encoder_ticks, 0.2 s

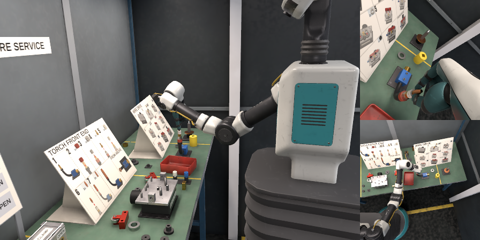R joints 45 13 70 -26 -105 63, 550 -431 183, -3 3 -100, 14 -99 -3, 1, tips 15 34 124, 16 56 126, 7 45 62, -10 43 56, -22 41 51. Torso joints 456. Base. Camera 40 829 600, 36 -89 -27, -93 -36 -4
2565,2194,2847,1751,853,2769,1,15,34,124,16,56,126,7,45,62,-10,43,56,-22,41,51,456,0,0,2048

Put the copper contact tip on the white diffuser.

2669,2172,2645,1691,775,3038,0,17,46,120,18,44,121,6,45,62,-11,43,56,-21,41,51,456,0,0,2048
